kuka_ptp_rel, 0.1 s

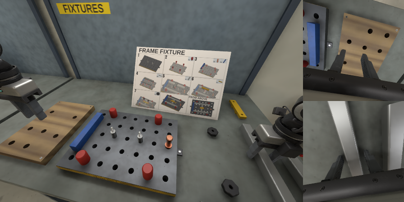R joints 121 101 -125 129 -97 90 -132, 281 -391 17, 0 0 -100, -32 -95 0, 52. L joints 107 66 -96 100 98 -98 18, 432 341 133, 0 0 -100, 29 96 0, 40. Torso joints 356. Base. Head -6 37. Camera 126 -9 393, 79 -8 -61, -10 -100 0

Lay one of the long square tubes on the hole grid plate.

R: PTP_REL {A1 0.01, A2 0.02, A3 0.04, A4 0.02, A5 0.01, A6 0.05, A7 -0.01}
R: GRIP(16.9)
